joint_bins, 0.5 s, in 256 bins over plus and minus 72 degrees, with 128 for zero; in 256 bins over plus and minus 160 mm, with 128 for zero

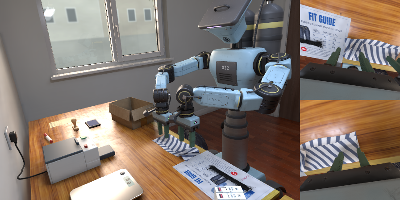R joints 83 7 -96 60 -93 81 -128, 538 -29 31, 0 -1 -100, 4 -100 1, 41. L joints 74 25 -70 72 72 -97 43, 549 165 77, 0 0 -100, 0 -100 0, 56. Torso joints 180. Camera 1045 757 510, -47 -83 -30, -85 52 -9

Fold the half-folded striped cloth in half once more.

125 130 127 128 127 125 125 96 128 128 128 127 128 128 128 131 128
